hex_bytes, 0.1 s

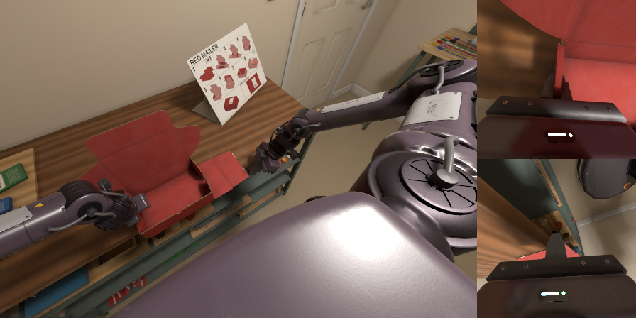R 58 657 383, -50 85 -13, 20 -3 -98, 0. L -344 628 223, -24 90 36, 83 0 56, 9. Base. Head -34 56. Camera 1518, 0 83 56, 100 0 0

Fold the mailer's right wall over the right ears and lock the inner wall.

7E87F78807FB7DE804FFF800800800800800800FFF800800800800800
